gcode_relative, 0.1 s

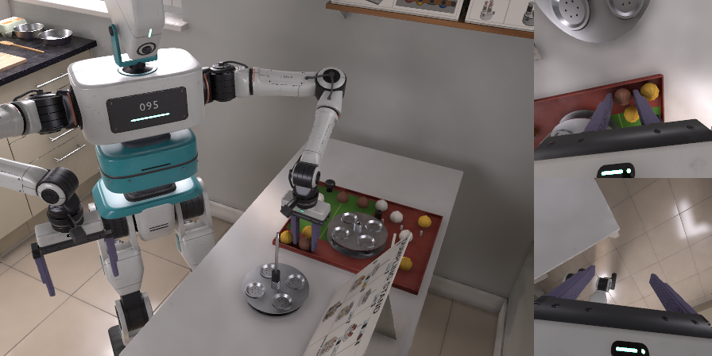R 409 -251 938, 0 0 -100, 1 -100 0, 128. L 387 352 805, -7 11 -99, -83 -55 0, 48. Base. Camera 1292 -236 1758, -74 37 -56, 44 90 2

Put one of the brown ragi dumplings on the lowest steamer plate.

T2 G91 G1 X0.0 Y0.0 Z0.0 A0.0 B0.0 C0.0 S42.9
